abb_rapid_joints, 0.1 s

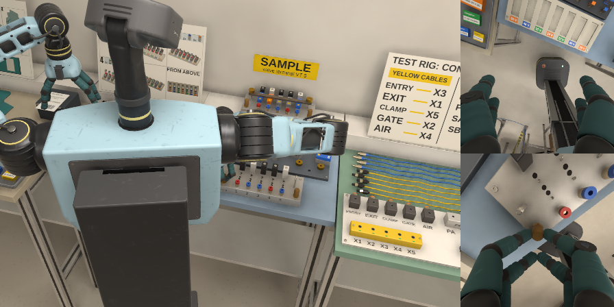R joints 47 61 -75 128 -121 83 37, 335 -199 51, 0 0 -100, -87 -49 0, 13, tips 18 -14 131, 19 15 131, -19 7 129, -19 -7 129. L joints 104 60 -78 124 -70 106 -23, 362 204 341, 0 0 -100, 0 -100 0, 112, tips 19 66 131, 19 -66 131, -19 -66 131, -19 66 131. Torso joints 797. Base. Camera -620 -89 992, 75 -11 -66, -11 -99 4
T_ROB_R: MoveAbsJ [46.5,61.2,-75.5,128.0,-120.8,83.4,36.9], vmax, fine, tool0;
T_ROB_R: g_MoveTo 12.5;
T_ROB_R: Set_thumb [18.4,-13.7,130.8];
T_ROB_R: Set_index [18.6,15.1,131.0];
T_ROB_R: Set_middle [-18.6,6.9,128.6];
T_ROB_R: Set_ring [-18.6,-7.4,128.6];
T_ROB_L: MoveAbsJ [104.1,60.4,-77.5,124.0,-69.8,106.2,-22.7], vmax, fine, tool0;
T_ROB_L: g_MoveTo 111.7;
T_ROB_L: Set_thumb [18.6,66.1,131.0];
T_ROB_L: Set_index [18.6,-66.1,131.0];
T_ROB_L: Set_middle [-18.6,-66.1,131.0];
T_ROB_L: Set_ring [-18.6,66.1,131.0];
Set_torso [797.1];
Set_base [0.0,0.0,0.0];

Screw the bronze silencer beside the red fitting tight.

T_ROB_R: MoveAbsJ [43.4,58.7,-70.8,125.7,-121.2,85.7,70.5], vmax, fine, tool0;
T_ROB_R: g_MoveTo 0.0;
T_ROB_R: Set_thumb [18.4,-11.1,130.3];
T_ROB_R: Set_index [18.6,10.1,129.5];
T_ROB_R: Set_middle [-18.6,9.6,129.3];
T_ROB_R: Set_ring [-18.6,-10.3,129.5];
